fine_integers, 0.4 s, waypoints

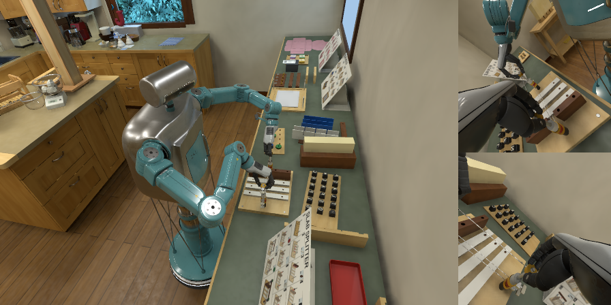R 448 -61 1026, 5 -1 -100, 100 -3 5, 17, tips 15 30 124, 21 61 125, 4 62 125. L 440 167 1027, 5 -1 -100, -2 100 -1, 11, tips 16 -33 124, 22 -56 124, 3 -63 124. Base. Camera 581 -870 1893, -25 73 -63, 96 25 -9
44834,-6069,102642,22238,21629,395,1651,1514,3011,12447,2141,6108,12498,413,6215,12486,44003,16713,102747,-308,30949,-201,1133,1620,-3294,12408,2238,-5592,12437,310,-6262,12447,0,0,0

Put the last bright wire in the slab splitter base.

44722,-6173,100666,22208,21645,412,180,1419,4893,11782,2050,4872,12030,455,5556,12240,43966,16668,100839,-277,30966,-159,1,1712,-5142,11744,2081,-4622,12046,426,-5434,12084,-1,0,0
